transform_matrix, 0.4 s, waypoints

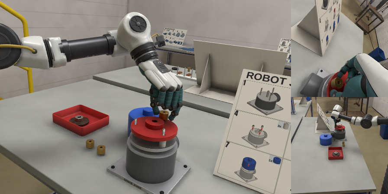R 566 -622 151, 0 0 -100, -1 -100 0, 17, tips 15 25 124, 15 70 125, 7 43 71, -10 40 62, -21 40 56. Base. Camera 80 -902 387, 77 54 -33, 60 -80 8
matrix: 1.000 -0.007 -0.002 0.566 -0.007 -1.000 -0.001 -0.622 -0.002 0.001 -1.000 0.151; gripper: 0.017; thumb: 0.015 0.025 0.124; index: 0.015 0.070 0.125; middle: 0.007 0.043 0.071; ring: -0.010 0.040 0.062; little: -0.021 0.040 0.056
base: 0.000 0.000 0.000

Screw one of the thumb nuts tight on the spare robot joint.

matrix: 0.915 0.403 0.000 0.566 0.403 -0.915 0.005 -0.622 0.003 -0.005 -1.000 0.152; gripper: 0.018; thumb: 0.016 0.024 0.124; middle: 0.006 0.043 0.074; ring: -0.010 0.040 0.065; little: -0.021 0.040 0.058
